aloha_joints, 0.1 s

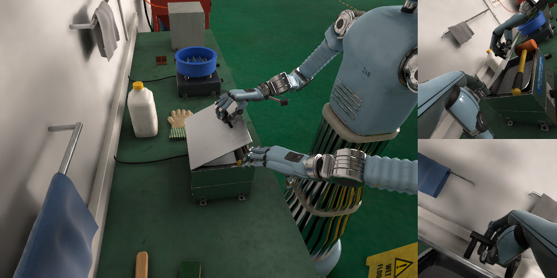R joints 10 27 -33 127 -16 -58 57, 505 -61 304, 39 23 -89, 91 1 41, 0, tips 16 80 124, 24 90 127, 6 91 126, -11 94 123, -28 99 107. L joints 15 86 -33 119 104 -24 -31, 430 214 303, 6 -8 -99, -65 75 -10, 108, tips 16 -23 127, 25 -155 127, 7 -155 127, -12 -156 123, -28 -156 103. Torso joints 592. Camera 681 676 887, -11 -73 -67, -99 15 0
[0.266, 1.507, -0.570, 2.075, 1.808, -0.424, -0.541, 1.00, 0.016, -0.023, 0.127, 0.025, -0.155, 0.127, 0.007, -0.155, 0.127, -0.012, -0.156, 0.123, -0.028, -0.156, 0.103, 0.176, 0.475, -0.575, 2.210, -0.279, -1.013, 0.987, 0.00, 0.016, 0.080, 0.124, 0.024, 0.090, 0.127, 0.006, 0.091, 0.126, -0.011, 0.094, 0.123, -0.028, 0.099, 0.107, 0.592]

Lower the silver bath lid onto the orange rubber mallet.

[0.262, 1.508, -0.570, 2.077, 1.808, -0.420, -0.542, 1.00, 0.016, -0.023, 0.127, 0.025, -0.155, 0.128, 0.007, -0.155, 0.127, -0.012, -0.156, 0.123, -0.028, -0.156, 0.103, 0.151, 0.474, -0.594, 2.205, -0.348, -0.976, 1.015, 0.00, 0.016, 0.073, 0.126, 0.025, 0.090, 0.127, 0.006, 0.090, 0.126, -0.011, 0.090, 0.123, -0.027, 0.097, 0.106, 0.593]
